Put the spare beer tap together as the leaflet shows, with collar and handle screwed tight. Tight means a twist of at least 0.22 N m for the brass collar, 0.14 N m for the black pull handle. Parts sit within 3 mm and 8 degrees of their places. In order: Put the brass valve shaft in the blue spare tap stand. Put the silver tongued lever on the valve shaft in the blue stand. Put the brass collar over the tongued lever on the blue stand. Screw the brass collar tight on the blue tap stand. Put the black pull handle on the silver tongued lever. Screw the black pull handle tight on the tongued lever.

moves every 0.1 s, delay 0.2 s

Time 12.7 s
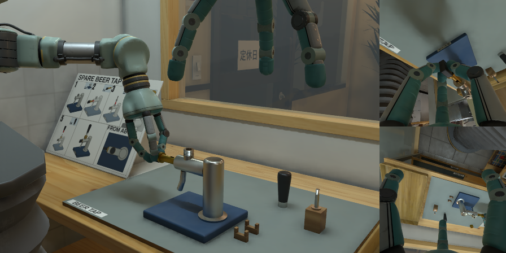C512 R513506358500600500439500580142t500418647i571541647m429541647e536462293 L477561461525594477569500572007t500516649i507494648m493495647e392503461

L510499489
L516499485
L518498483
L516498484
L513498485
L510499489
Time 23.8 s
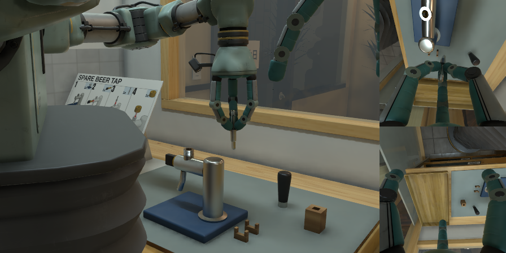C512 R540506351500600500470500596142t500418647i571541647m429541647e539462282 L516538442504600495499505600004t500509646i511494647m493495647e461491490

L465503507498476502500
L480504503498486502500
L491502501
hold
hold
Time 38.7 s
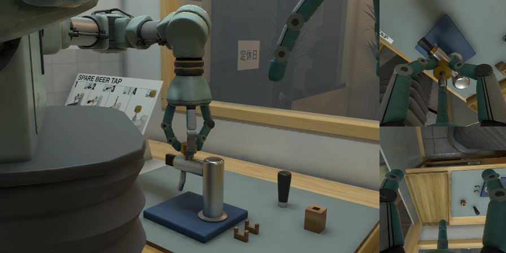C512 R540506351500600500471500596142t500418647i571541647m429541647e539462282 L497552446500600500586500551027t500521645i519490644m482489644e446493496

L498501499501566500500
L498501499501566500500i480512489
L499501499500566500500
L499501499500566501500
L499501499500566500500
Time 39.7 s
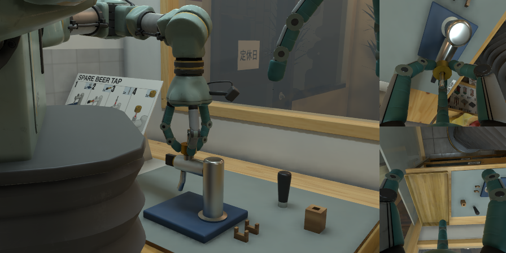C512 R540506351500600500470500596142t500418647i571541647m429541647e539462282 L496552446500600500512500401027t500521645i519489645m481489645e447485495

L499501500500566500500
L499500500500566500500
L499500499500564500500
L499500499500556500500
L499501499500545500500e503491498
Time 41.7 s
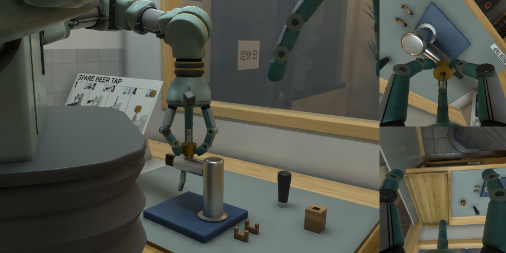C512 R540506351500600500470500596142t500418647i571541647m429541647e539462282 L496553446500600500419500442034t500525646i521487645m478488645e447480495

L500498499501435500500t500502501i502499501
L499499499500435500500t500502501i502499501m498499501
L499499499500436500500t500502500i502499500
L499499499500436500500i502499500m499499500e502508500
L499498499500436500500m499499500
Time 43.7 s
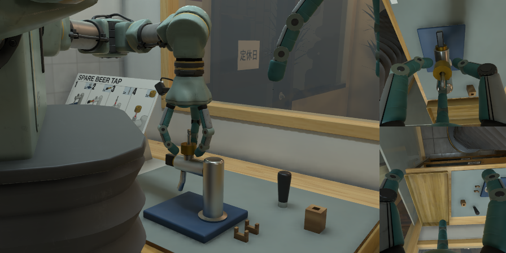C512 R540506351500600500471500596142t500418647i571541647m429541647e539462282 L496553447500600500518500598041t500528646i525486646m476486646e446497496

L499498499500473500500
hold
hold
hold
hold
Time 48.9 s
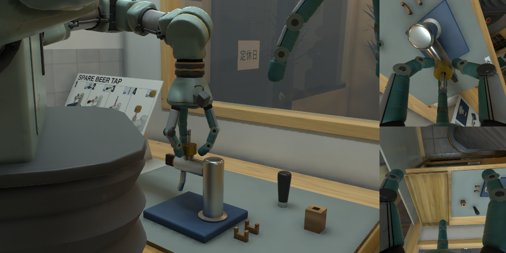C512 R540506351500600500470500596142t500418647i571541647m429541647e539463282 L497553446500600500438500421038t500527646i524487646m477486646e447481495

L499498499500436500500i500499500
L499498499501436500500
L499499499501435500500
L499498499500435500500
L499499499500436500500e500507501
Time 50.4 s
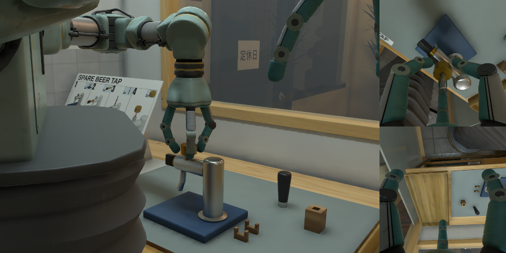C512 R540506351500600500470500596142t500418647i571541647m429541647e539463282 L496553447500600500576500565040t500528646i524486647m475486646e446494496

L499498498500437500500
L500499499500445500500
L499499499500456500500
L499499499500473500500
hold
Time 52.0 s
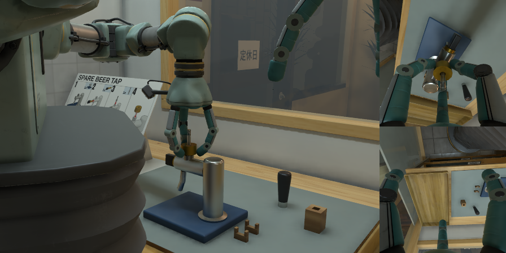C512 R540506351500600500470500596142t500418647i571541647m429541647e539463283 L496553446500600499478501598031t500523647i520488647m479488647e446500495

L500498499500563499500t500487494i485510491m518509491
L500498499500566499500t500488495e503486499
L499497499500567499500i484510491
L499497499501567500500t500486493i482511489m520511489
L500498499501567500500t500484492i480513488m522512487
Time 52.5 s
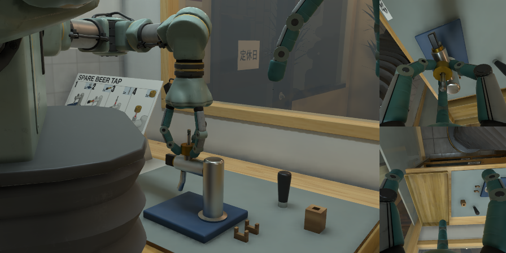C512 R540506351500600500470500596142t500418647i571541647m429541647e539463283 L496553447500600499559501580027t500521646i518489646m481489646e446496496

L500498499500567500500t500483491i479513487m524513486
L499497499500567500500t500483492
L499497499500567500500i479514487
L499497499500567499500
L499497499500567500500
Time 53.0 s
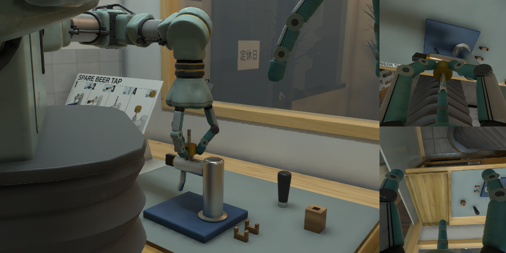C512 R540506351500600500470500596142t500418647i571541647m429541647e539463282 L496553447500600500600500492026t500521645i518489646m481489646e446491496

L499497500500568500500
L499497500500568500500e503487498
L499497499500567500500
L499497499500567500500
L499497499500567500500
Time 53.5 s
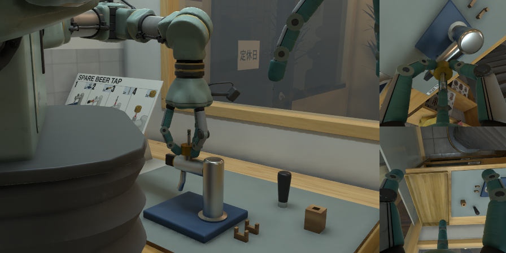C512 R540506351500600500471500596142t500418647i571541647m429541647e539463282 L496554447499600500544500410026t500522646i518490646m481490646e447487495

L499497499500567500500
L499497499500567500500
L499497499500567500500
L499497499500567500500
L499497499500566500500
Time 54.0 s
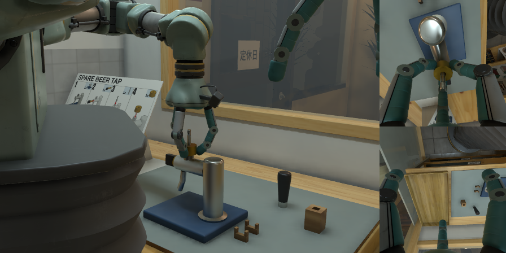C512 R540506351500600500471500596142t500418647i571541647m429541647e539463282 L496554447500600500447500415026t500522646i518490646m482490646e447483495

L499497499500557500500e502489498
L499497499500545500500
L498497499500527500500t500485493i482512490m520510489
L498497499500513500500t500487494i485510491m517509491
Lt500488495i486510492m516509492
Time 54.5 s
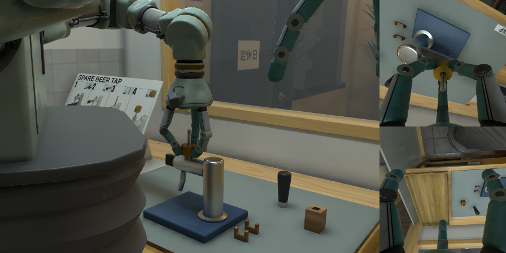C512 R540506351500600500470500596142t500418647i571541647m429541647e539463282 L496554446500600500401500484026t500522646i518490646m482490646e447479494

hold
L499497499
Lt500491496i489507494m512507494
Lt500497499i496503499m504502499
L499497499500498500500t500501500i501500500m499500500
L499498499500493500500t500502500i502499500m498499500
L499499499500487500500t500503499i503499499m498499499
L499500499500474500500t500503500i503498500m497498500
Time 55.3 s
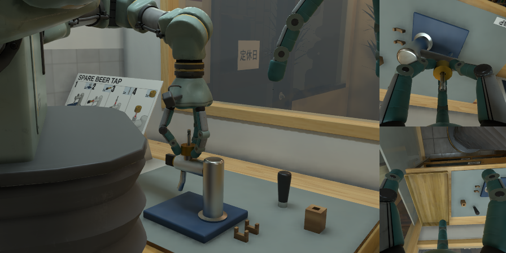C512 R540506351500600500470500596142t500418647i571541647m429541647e539463282 L496553446500600500400500490029t500523646i520489647m481488647e447478494

L499499499500462500500t500502500m498499500
L499499500500449500500m497499500
L499499500500442500500t500501500i501499500m498499500
L499499499500437500500t500502500i501499500m498499500
L499498499500436500500i501499500
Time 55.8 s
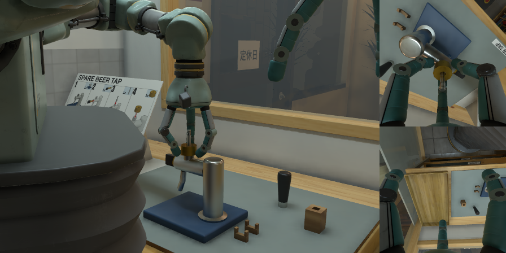C512 R540506351500600500470500596142t500418647i571541647m429541647e539463282 L496553447500600500414500449037t500526646i524487646m478487646e447480495

L499498499500436500500e503506499
L499498499500436500500t500501501
L499499499500436500500
L499499499500435500500
L499499499501435500500
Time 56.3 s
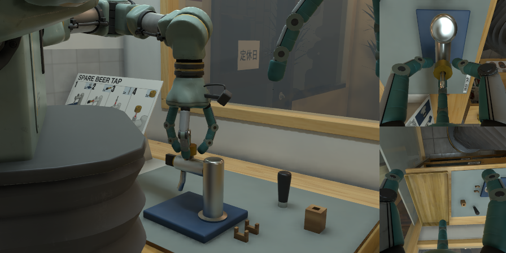C512 R540506351500600500470500596142t500418647i571541647m429541647e539463283 L496553447500600500492500400040t500528646i525486647m476486646e446484495

L499498499501436500500
L499499498501436500500
L499499498500436500500
L499499499500435500500
L499498499500435500500e502507499
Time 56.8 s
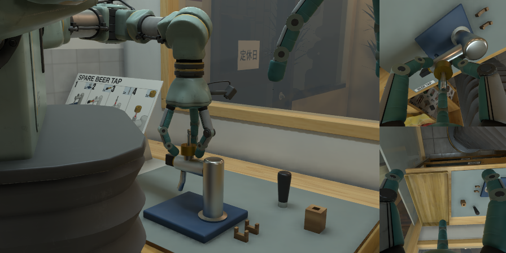C512 R540506351500600500470500596142t500418647i571541647m429541647e539463282 L496553447500600500579500438041t500529647i525486647m476486646e446488496

L499499499500436500500
L499499499500436500500
L499499499500436500500
L500499498500436500500
L500499498500436500500
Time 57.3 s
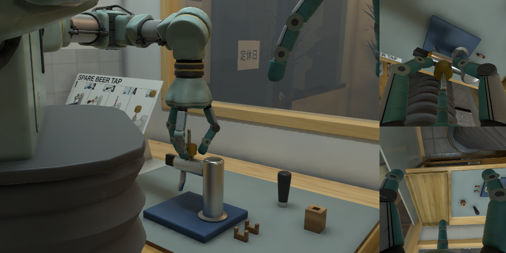C512 R540506351500600500471500596142t500418647i571541647m429541647e539463282 L496553447500600500595500531041t500529647i525486647m476486646e446492496

L500499498501436500500
L499498499501435500500
L499498499500437500500
L499498499500445500500e502508499
L499499499500456500500
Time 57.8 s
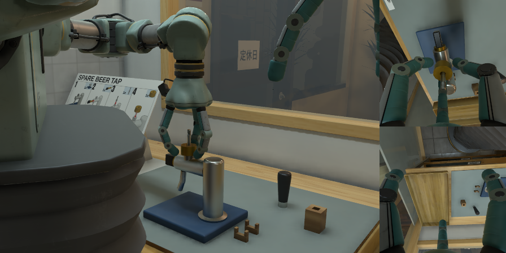C512 R540506351500600500471500596142t500418647i571541647m429541647e539463282 L497553446500600500528500596041t500529647i525486647m476486646e446497495

L499499499500473500500
hold
hold
hold
hold
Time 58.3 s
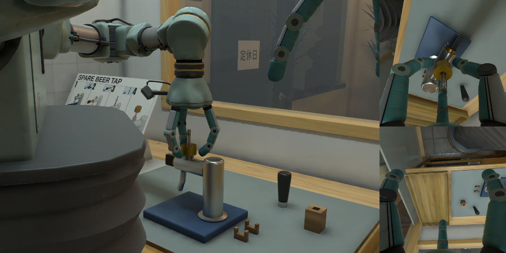C512 R540506351500600500470500596142t500418647i571541647m429541647e539463282 L496553446500600500469500595041t500529647i525486647m476486646e446500495

L499498499500500500500t500494500i496502500m504502500
L499499500
L499499500500501500500t500494500i496502500m504503500
L499499499500505500500t500495500i496502500m504503500
L499499499500514500500t500499500i496502500m504503500
L499499499500525500500t500495498i496502498m504502498
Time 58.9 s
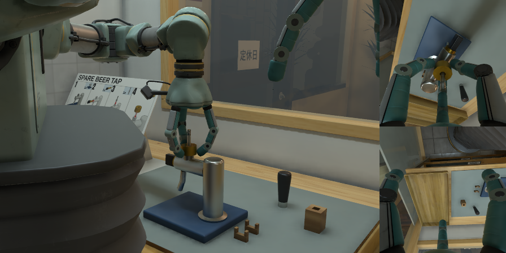C512 R540506351500600500470500596142t500418647i571541647m429541647e539463282 L496553447500600500469500595032t500523647i521488647m479487647e446500495

L499499499500541500500t500488494i487508493m514507493
L499499499500553500500t500481491i480513488m523511487
L499498499500561500500t500480490i478514487m525512486
L499498499500563500500
L499498499500564499500i479515487
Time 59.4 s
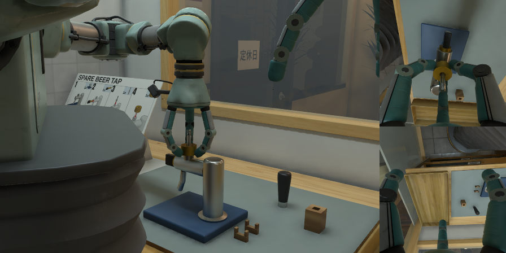C512 R540506351500600500470500596142t500418647i571541647m429541647e539463282 L496554447500600500513501599027t500521646i518488646m480490646e446498496

L499498498500565499500i480515487e502487500
L499497498500565499500
L499498499500565500500
L498498499500564500500
L498497499500564500500
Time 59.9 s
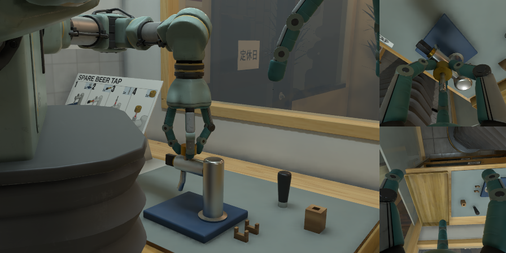C512 R540506351500600500471500596142t500418647i571541647m429541647e539463282 L496554447500600500589500545027t500521646i518489646m480490646e446493496

L498497499500564500500
L499497499500565500500m525510487
L499497499500565500500
L499497499500564499500
L499497499500564499500e503488498
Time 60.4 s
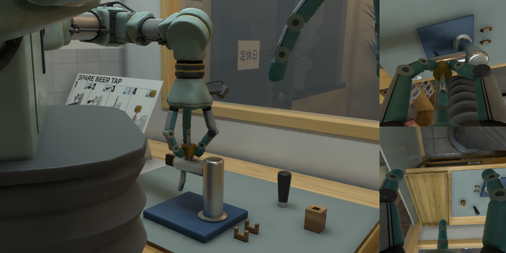C512 R540506351500600500471500596142t500418647i571541647m429541647e539463282 L497554446499600500587500451027t500521646i518489646m481490646e446489496

L499497500500564499500
L499497500500565500500
L499497500500565500500
L499497500500564500500
L499497500500564499500
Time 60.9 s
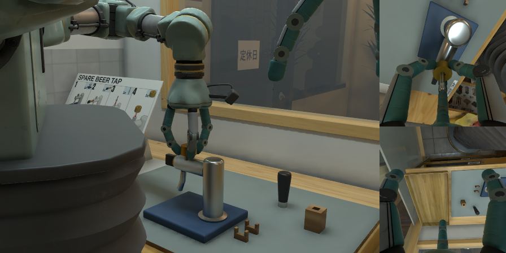C512 R540506351500600500470500596142t500418647i571541647m429541647e539463282 L496554446500600500508500400027t500521646i519489646m481489646e447485495

L499497500500564499500
L499497500500563500500
L499497499500557500500
L499497499500549500500e505489496
L499497500500539500500
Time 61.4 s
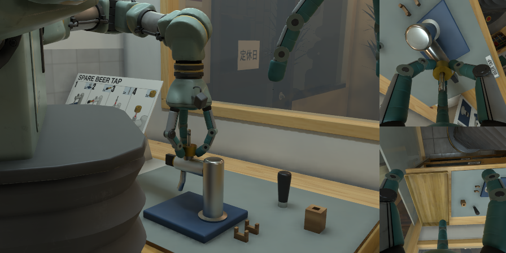C512 R540506351500600500470500596142t500418647i571541647m429541647e539463282 L496554446500600500422500437027t500521646i519489646m482489646e447481495

L499497500500530500500i481518487m525508486
L500497500500518499500
L500497500501509499500i483522487m527505486
hold
Li484523487m528503486
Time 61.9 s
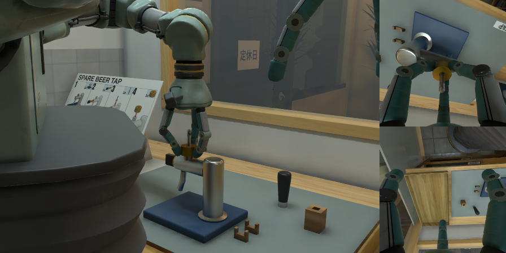C512 R540506351500600500470500596142t500418647i571541647m429541647e539463282 L496554446500600499401500488026t500520646i516485646m479493646e447478494

hold
Lt500486494i485516490m521506490
Lt500495498i495506497m508501497
L500497500500501500500t500501500i500499500m499500500
Lt500502500i502499500m498499500
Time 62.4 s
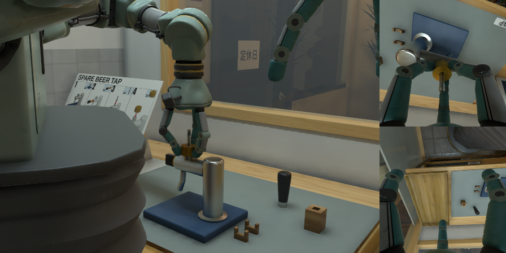C512 R540506351500600500470500596142t500418647i571541647m429541647e539463282 L496554446500600500400500490027t500520646i516485646m479493646e447478494

L500496500500498500500t500503500i503499500m498498500
L500488499500489500500t500503500i503499500m497497500
L500477499500477500500t500513499i511496500m491492500
L502465499500462500500t500512500i511498501m492492501
L506459500500451500500t500508500
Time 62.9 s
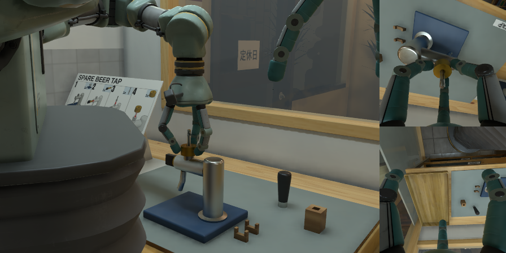C512 R540506351500600500470500596142t500418647i571541647m429541647e539463283 L496552447500600500401500484036t500525647i520483646m476490646e447478494

L520470504500444500500m498496500
L536487507500441500500i502500500m499498500
L546503510500440500500
L550510510500441500500
L550514510501441500500
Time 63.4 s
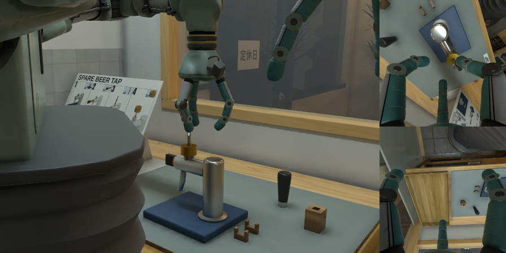C512 R540506351500600500471500596142t500418647i571541647m429541647e539463282 L505540449500600500441500419055t500536646i530482647m469483647e449474493

L550516510501441500500
L549519510501440499500
L548521510500440499500
L547523510501441499500
L547524510501441499500
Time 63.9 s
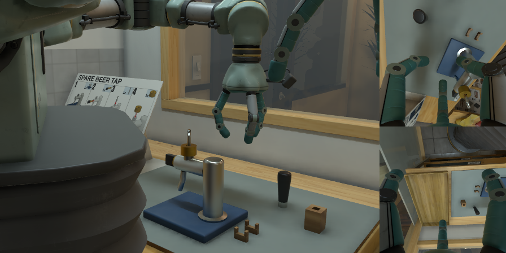C512 R540506351500600500471500596142t500418647i571541647m429541647e539463282 L527547454499600500527500404055t500536646i531482647m469482647e464480488

L543525509501444499500
L538524509501448499500
L528522507501458499500
L518518504500468499500
L508511501500482499500
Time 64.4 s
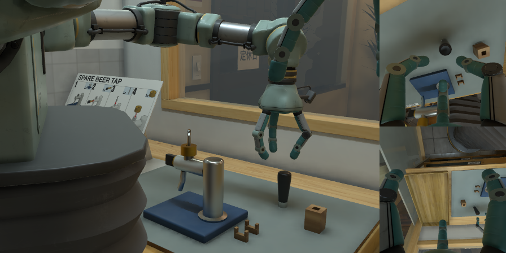C512 R540506351500600500471500596142t500418647i571541647m429541647e539463282 L547559458499600500591501458056t500536646i531482647m469482647e479489480

hold
L500500500501498499500
hold
hold
L499509498500500500500t500496500i496503500m504502500
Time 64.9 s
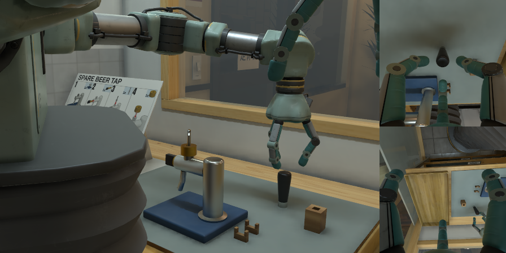C512 R540506351500600500470500596142t500418647i571541647m429541647e539463282 L550563459500600500598500479056t500536646i531482647m469482647e482494477

L498519498t500495500m505502500
L498527498i496503500m505502500
L499527499t500497500i496503499m504502499
L499521500t500491498i488507496m511507496
L499515500t500499500i499500500m500501500
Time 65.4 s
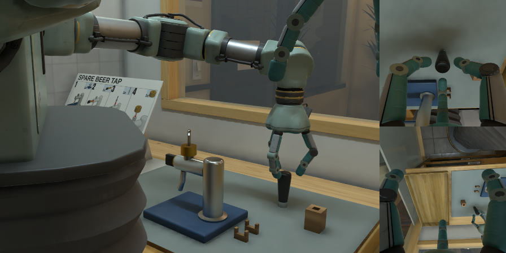C512 R540506351500600500471500596142t500418647i571541647m429541647e539463282 L550570459500600500598500479046t500531646i527484647m474484647e483497476

L499507500m498499501
Lm495497502
hold
hold
Lt500496500i497502500m504502500
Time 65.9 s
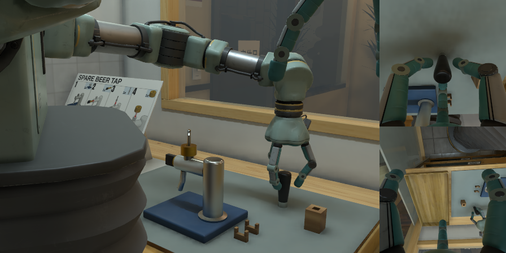C512 R540506351500600500470500596142t500418647i571541647m429541647e539463282 L550575459500600500598500479042t500529646i525485646m475485647e483501476

Lt500489500i490506500m510506500
Lt500489500i490506500m510506500
Lt500498500i497502499m503501499
L500498499t500494497i492505495m509505495
Lt500488494i484509491m516509491
Lt500484492i481511489m519511489
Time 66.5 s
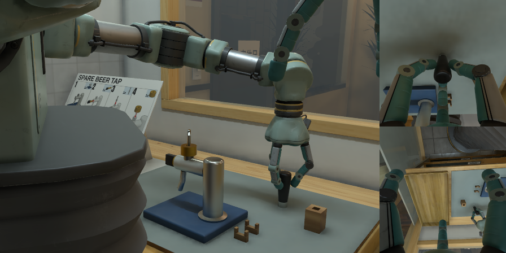C512 R540506351500600500470500596142t500418647i571541647m429541647e539463282 L550575459500600500598500479027t500522647i518489647m481489647e483501476

Lt500485493
L499493500i482510490m518510490
L499487500
L499478500
L498472500
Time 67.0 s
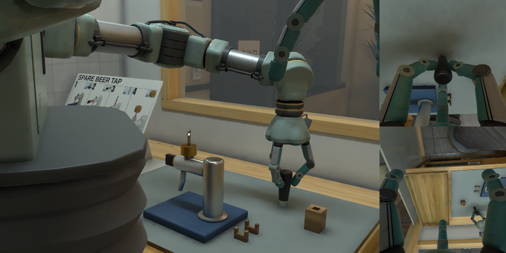C512 R540506351500600500470500596142t500418647i571541647m429541647e539463282 L551574459500600500598500479023t500520645i517490645m483490645e483501475

L498470500
L498473499
L499482499
hold
L499496499
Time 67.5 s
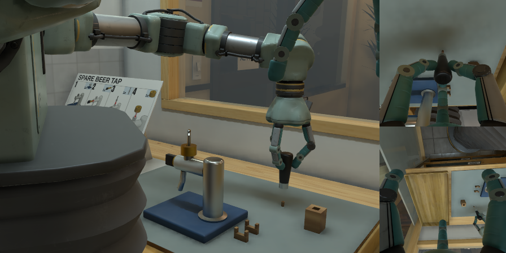C512 R540506351500600500470500596142t500418647i571541647m429541647e539463282 L551564459500600500598500479023t500520645i517490645m483490645e482495477

hold
Li483511490m517511490
L498497499500498500500
L494491498500490500500
L488483497500478500500
L479474494500463500500
L470469492500451500500
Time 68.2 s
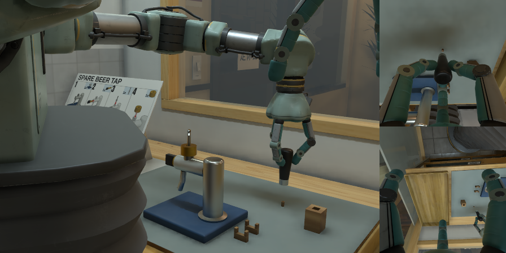C512 R540506351500600500471500596142t500418647i571541647m429541647e539463282 L550562459500600500598500482023t500520645i517490645m483491645e482493477

L464467491500444500500
L462467492500441500500
L462468492500441501500
L462468492500441501500
L461469491500441501500
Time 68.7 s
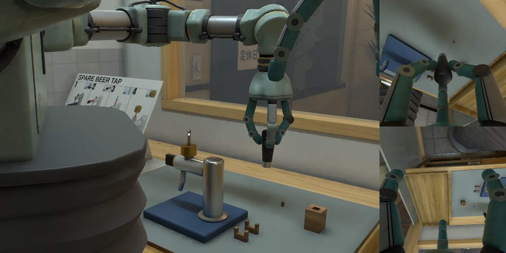C512 R540506351500600500470500596142t500418647i571541647m429541647e539463282 L538550456501600500586499550023t500520645i517490645m483491645e473489484

L459470490500441500500
L457470489500440500500
L456470489499440500500
L456471489499441501500
L457473490499442501500
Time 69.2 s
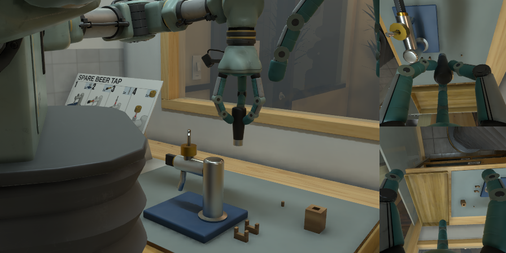C512 R540506351500600500470500596142t500418647i571541647m429541647e539463282 L521536452501600500514499599023t500520645i517490645m483490645e462487490

L459477490499444501500
L461482489500448501500
L468490491500458501500
L476497493500468501500
L486500496499481501500t500485493i483511491m516512491
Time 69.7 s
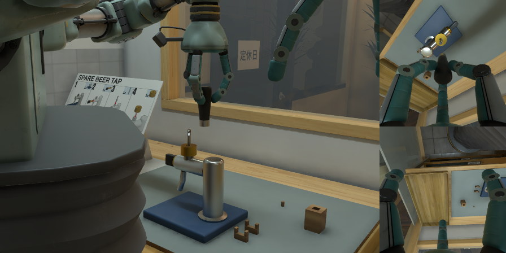C512 R540506351500600500470500596142t500418647i571541647m429541647e539463282 L503526448501600500434501575023t500520645i517490645m483491645e453487494

hold
hold
hold
hold
L499501498
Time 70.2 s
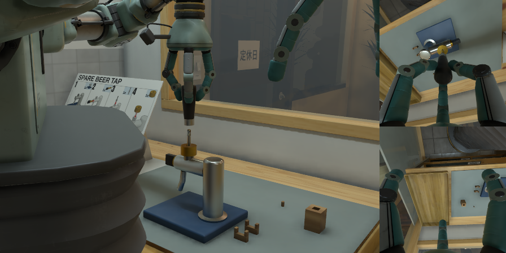C512 R540506351500600500470500596142t500418647i571541647m429541647e539463282 L496525447500600500415500552023t500520646i516490645m483491645e450489494

L499504498501501500500
L499505499501508500500
L499504499500517500500
L499503499500532500500
L499503499500545499500
